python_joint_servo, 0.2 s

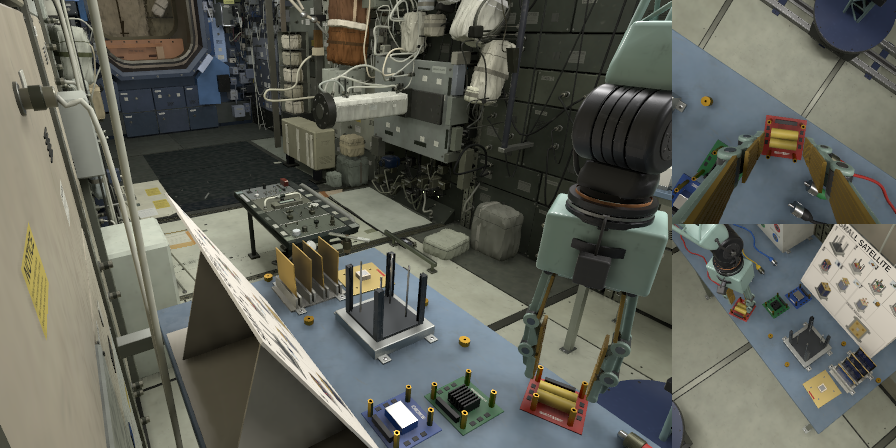R joints 0 43 111 -1 26 155, 754 -3 883, 0 -1 -100, -44 90 -1, 66. Torso joints 152. Camera 1262 250 1327, -45 -79 -42, -87 50 -1
arm.servo_j([0.000, 0.752, 1.935, -0.019, 0.453, 2.706])
arm.gripper.move(0.066)
torso.move(0.152)

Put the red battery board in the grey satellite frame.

arm.servo_j([0.003, 0.752, 1.936, -0.005, 0.452, 2.690])
